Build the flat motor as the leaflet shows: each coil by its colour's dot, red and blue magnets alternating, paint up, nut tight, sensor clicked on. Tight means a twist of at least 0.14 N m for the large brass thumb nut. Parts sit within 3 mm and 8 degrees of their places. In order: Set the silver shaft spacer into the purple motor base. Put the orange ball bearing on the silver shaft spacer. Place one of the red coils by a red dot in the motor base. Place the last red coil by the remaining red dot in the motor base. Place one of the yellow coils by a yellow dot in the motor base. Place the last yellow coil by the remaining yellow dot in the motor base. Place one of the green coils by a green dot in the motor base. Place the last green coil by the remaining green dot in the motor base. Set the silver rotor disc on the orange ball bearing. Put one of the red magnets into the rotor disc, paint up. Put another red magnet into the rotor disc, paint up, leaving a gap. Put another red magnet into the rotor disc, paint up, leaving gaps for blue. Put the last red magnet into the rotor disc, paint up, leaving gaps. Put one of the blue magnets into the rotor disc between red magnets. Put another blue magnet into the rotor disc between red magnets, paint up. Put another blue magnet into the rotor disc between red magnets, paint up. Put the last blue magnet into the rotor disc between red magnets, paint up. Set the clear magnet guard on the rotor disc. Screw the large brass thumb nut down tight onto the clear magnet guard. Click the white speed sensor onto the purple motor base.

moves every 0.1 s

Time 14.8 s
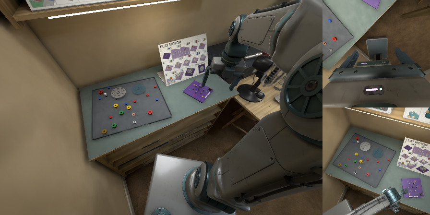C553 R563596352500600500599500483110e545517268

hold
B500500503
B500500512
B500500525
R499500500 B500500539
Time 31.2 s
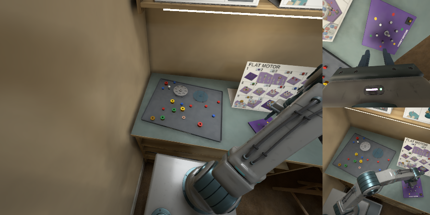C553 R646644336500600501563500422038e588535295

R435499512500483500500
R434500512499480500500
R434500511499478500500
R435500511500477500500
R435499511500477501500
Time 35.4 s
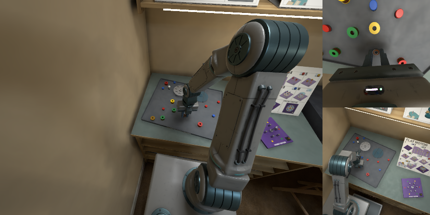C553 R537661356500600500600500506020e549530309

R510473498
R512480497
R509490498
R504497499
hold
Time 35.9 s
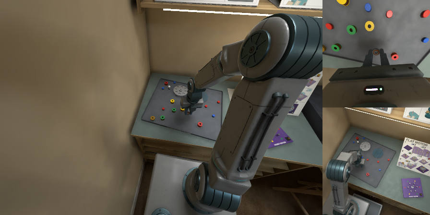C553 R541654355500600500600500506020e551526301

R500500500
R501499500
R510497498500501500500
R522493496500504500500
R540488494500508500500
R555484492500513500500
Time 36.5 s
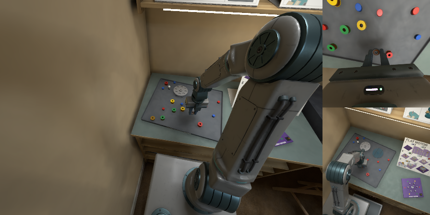C553 R550651354500600500600500501020e553524297

R563484489500517500500
R564485488500520499500
R564488487500522499500
R564491487500524500500
R565495487500525500500
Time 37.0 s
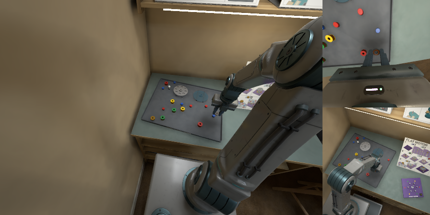C553 R583644348500600501594500465020e560523290

R565497487499525499500
R566499487499525499500
R567500487500524500500
R567502486500522500500
R566502487500519499500
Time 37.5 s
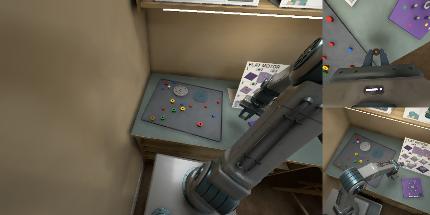C553 R613643342499600500573500431020e572527293

R565501487500516499500
R564500487500513499500e533516503
R562500487500508500500
R558501489
R549503491
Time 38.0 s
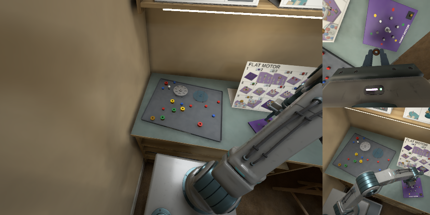C553 R649644335499600500555500417020e589535295

R539505493
R527506495
R517507497
R509508499
R504507500
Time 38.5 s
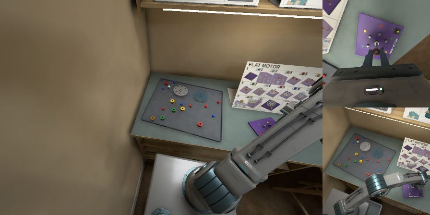C553 R662647333500600500556500417020e598542296

R501506500
R500504500
R499502500
R499501500
hold
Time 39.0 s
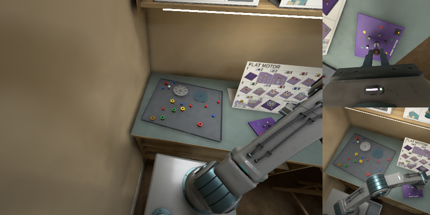C553 R663649333500600500556500417020e598543296

hold
R500502500
R500504499
R499506499
R499506500
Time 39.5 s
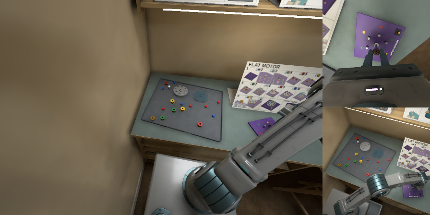C553 R663651333500600500556500417020e599543297

R499505500
R499505500
hold
hold
hold
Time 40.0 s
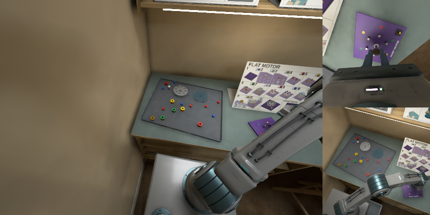C553 R663652333500600500556500417020e599544297

R500508501
R500517501
R500523501
R500523500
R499517500
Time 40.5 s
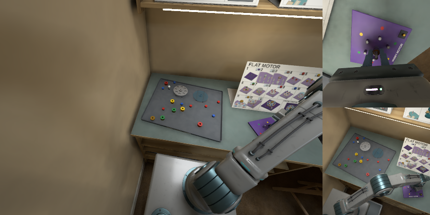C553 R663661333500600500556500417020e602547299

R499509500
R499504500
hold
hold
R499500500500500500515
R499500500500500500513
